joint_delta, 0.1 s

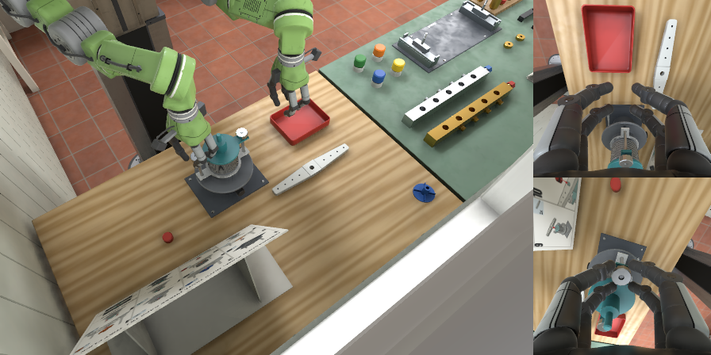R joints -17 -8 77 40 127 138 -54, 511 -68 181, 0 0 -100, -95 -30 0, 17, tips 19 -16 147, 18 17 147, -18 16 147, -18 -16 147. L joints 2 -16 80 44 127 139 -55, 502 211 171, 0 0 -100, 100 -1 0, 25, tips 18 20 147, 18 -21 147, -18 -21 147, -18 20 147. Torso joints 839. Base. Camera 1017 -221 901, -42 30 -85, 58 81 0

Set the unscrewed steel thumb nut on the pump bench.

R499519448552470540751501t500499500i500500500m500500500r500499500 L500501500499500500500501t500500500i500500500m500500500r500500500 B500500500
